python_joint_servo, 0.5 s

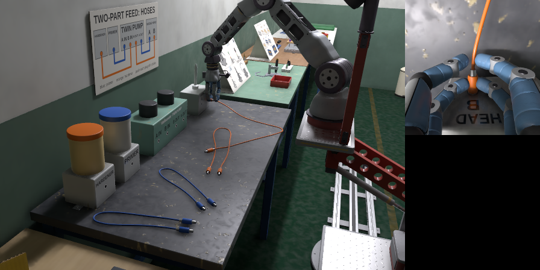R joints 19 45 93 -1 46 -108, 831 -192 60, -8 1 -100, 0 100 1, 7, tips 18 -11 146, 18 11 146, -18 12 147, -18 -12 146. Torso joints 430. Base. Camera 280 1584 654, 29 -87 -39, -94 -33 4
arm.servo_j([0.324, 0.781, 1.625, -0.025, 0.809, -1.881])
arm.gripper.move(0.007)
arm.move_thumb(0.018, -0.011, 0.146)
arm.move_index(0.018, 0.011, 0.146)
arm.move_middle(-0.018, 0.012, 0.147)
arm.move_ring(-0.018, -0.012, 0.146)
torso.move(0.430)
base.move(0.000, 0.000, 0.000)

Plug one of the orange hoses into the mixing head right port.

arm.servo_j([0.322, 0.787, 1.609, -0.022, 0.812, -1.882])
arm.move_middle(-0.018, -0.009, 0.137)
arm.move_ring(-0.018, 0.009, 0.136)
